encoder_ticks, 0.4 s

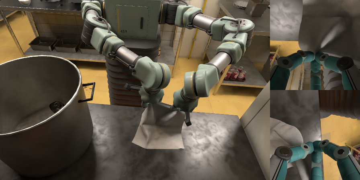R joints 98 -14 -110 47 -86 112 55, 470 117 158, -40 0 -92, -75 58 33, 0, tips 0 -8 146, 6 -1 145, -5 6 146. L joints 101 35 -112 82 -102 115 -54, 482 246 147, -40 1 -92, 48 -85 -22, 0, tips 0 7 147, 8 -5 146, -5 -2 146. Torso joints 445. Camera 960 82 693, -72 -4 -70, -9 100 3
3163,1892,792,2586,1069,3327,2671,0,0,-8,146,6,-1,145,-5,6,146,3194,2452,777,2977,891,3354,1428,0,0,7,147,8,-5,146,-5,-2,146,445

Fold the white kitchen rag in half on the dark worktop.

3103,1935,819,2761,1059,3195,2923,40,0,21,125,-28,-17,113,28,-16,113,3131,2518,792,3115,874,3280,1540,42,0,-22,125,-27,16,113,29,17,112,445
